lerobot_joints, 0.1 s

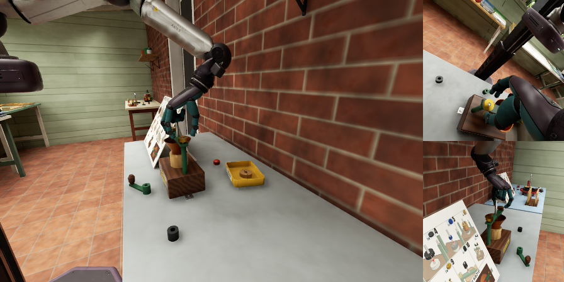R joints 27 74 -29 58 20 90 159, 415 -350 202, 0 0 -100, -86 52 0, 43, tips 15 18 124, 24 76 126, 6 76 125, -10 40 65, -21 39 58. Torso joints 916. Base. Camera 98 -793 348, 67 68 -31, 71 -71 -2
{"j1.pos": 27.0, "j2.pos": 74.1, "j3.pos": -29.3, "j4.pos": 57.8, "j5.pos": 19.7, "j6.pos": 89.7, "j7.pos": 158.8, "grip.pos": 45, "thumb_x.pos": 14.9, "thumb_y.pos": 17.8, "thumb_z.pos": 123.9, "index_x.pos": 24.1, "index_y.pos": 76.2, "index_z.pos": 125.5, "middle_x.pos": 6.0, "middle_y.pos": 75.9, "middle_z.pos": 125.0, "ring_x.pos": -9.5, "ring_y.pos": 40.4, "ring_z.pos": 64.7, "little_x.pos": -21.4, "little_y.pos": 39.1, "little_z.pos": 58.4, "t1.pos": 916.3, "forward.pos": 0.0, "left.pos": 0.0, "turn_left.pos": 0.0}

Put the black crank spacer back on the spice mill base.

{"j1.pos": 27.2, "j2.pos": 72.1, "j3.pos": -30.3, "j4.pos": 60.1, "j5.pos": 16.5, "j6.pos": 88.4, "j7.pos": 153.0, "grip.pos": 45, "thumb_x.pos": 14.7, "thumb_y.pos": 18.0, "thumb_z.pos": 124.0, "index_x.pos": 24.6, "index_y.pos": 75.7, "index_z.pos": 125.6, "middle_x.pos": 6.0, "middle_y.pos": 75.8, "middle_z.pos": 125.1, "ring_x.pos": -9.5, "ring_y.pos": 40.6, "ring_z.pos": 65.5, "little_x.pos": -21.3, "little_y.pos": 39.2, "little_z.pos": 59.1, "t1.pos": 916.3, "forward.pos": -0.1, "left.pos": 0.0, "turn_left.pos": 0.0}
